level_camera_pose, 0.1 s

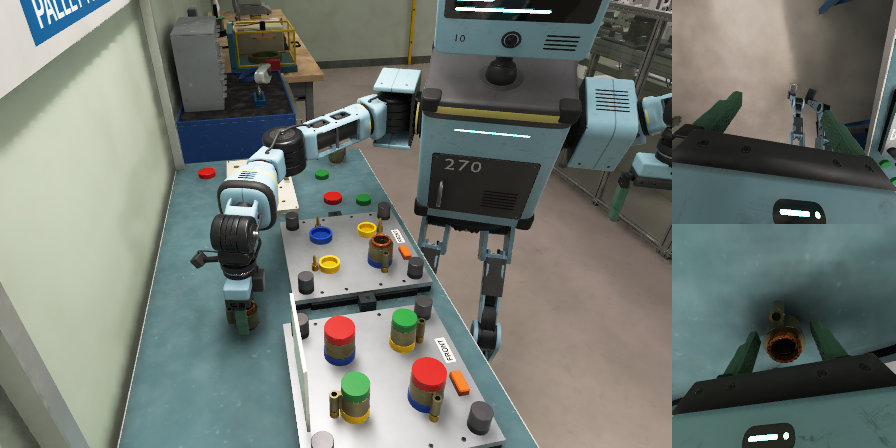R -190 678 686, -1 100 1, -2 -1 100, 70. L 592 462 719, 0 100 0, -96 0 27, 110. Base. Camera 1589, 0 55 84, 100 0 0
R452670421499600501498499600070 L648615430500600500404500527110 B500500500

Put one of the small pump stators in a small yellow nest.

R452670421499600500498500600070
